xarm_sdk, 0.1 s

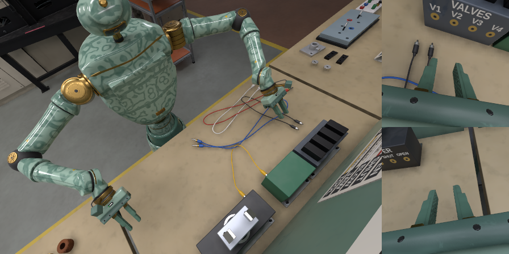R 551 -358 952, 76 9 -64, 12 -99 0, 28. L 606 415 901, 69 5 -72, 7 -100 0, 28. Base. Camera 787 -143 1596, -52 24 -82, 62 77 -17
right.set_servo_cartesian([551.2, -358.3, 952.4, -179.8, -50.1, 6.8])
right.set_gripper_position(214)
left.set_servo_cartesian([606.2, 415.4, 901.2, 180.0, -44.2, 4.1])
left.set_gripper_position(220)
base.move(0.0, 0.0, 0.0)

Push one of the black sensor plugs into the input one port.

right.set_servo_cartesian([551.4, -358.6, 952.2, -179.8, -50.1, 6.8])
left.set_servo_cartesian([608.5, 445.3, 885.4, 180.2, -43.5, 4.4])
